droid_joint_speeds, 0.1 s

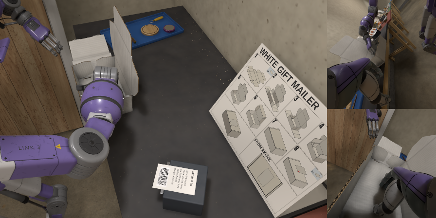R joints 81 -9 -88 75 66 -53 -9, 341 271 837, -7 0 -100, -1 100 0, 52, tips 14 11 124, 21 77 125, 4 77 124, -12 81 122. L joints 128 142 -115 94 126 -69 -118, 132 549 887, 31 12 -94, -61 79 -11, 56, tips 15 -11 124, 21 -83 126, 4 -83 125, -13 -83 122. Torso joints 450. Base. Camera 437 -520 1615, 11 67 -74, 99 -16 0

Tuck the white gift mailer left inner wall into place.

[0.00, 0.00, 0.00, 0.00, 0.00, 0.00, 0.00, 0.47, 0.000, 0.000, 0.000, 0.000, 0.000, 0.000, 0.000, 0.000, 0.000, 0.000, 0.000, 0.000, -0.02, 0.07, 0.26, 0.26, -0.09, -0.12, -0.42, 0.41, 0.000, 0.000, 0.000, 0.000, 0.000, 0.000, 0.000, 0.000, 0.000, 0.000, 0.000, 0.000, 0.000, 0.000, 0.000, 0.00]
